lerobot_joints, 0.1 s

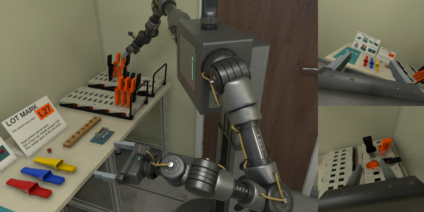R joints -10 111 -68 84 26 -7 -46, 333 -864 249, 63 -42 -65, -56 -83 0, 53. L joints -13 37 29 133 -45 -4 -111, 467 337 336, 84 -53 -7, -52 -84 16, 110. Torso joints 838. Base. Camera 419 1010 871, -14 -86 -49, -98 18 -4
{"right_j1.pos": -9.7, "right_j2.pos": 111.0, "right_j3.pos": -68.3, "right_j4.pos": 84.1, "right_j5.pos": 26.2, "right_j6.pos": -6.5, "right_j7.pos": -46.3, "right_grip.pos": 48, "left_j1.pos": -13.4, "left_j2.pos": 37.3, "left_j3.pos": 28.9, "left_j4.pos": 132.9, "left_j5.pos": -45.2, "left_j6.pos": -4.4, "left_j7.pos": -111.1, "left_grip.pos": 100, "t1.pos": 837.9, "forward.pos": 0.0, "left.pos": 0.0, "turn_left.pos": 0.0}

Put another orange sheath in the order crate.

{"right_j1.pos": -10.7, "right_j2.pos": 107.7, "right_j3.pos": -64.6, "right_j4.pos": 80.8, "right_j5.pos": 23.4, "right_j6.pos": -5.8, "right_j7.pos": -47.7, "right_grip.pos": 48, "left_j1.pos": -13.4, "left_j2.pos": 37.3, "left_j3.pos": 28.9, "left_j4.pos": 132.9, "left_j5.pos": -45.2, "left_j6.pos": -4.4, "left_j7.pos": -111.1, "left_grip.pos": 100, "t1.pos": 837.9, "forward.pos": -0.3, "left.pos": 0.0, "turn_left.pos": 0.0}
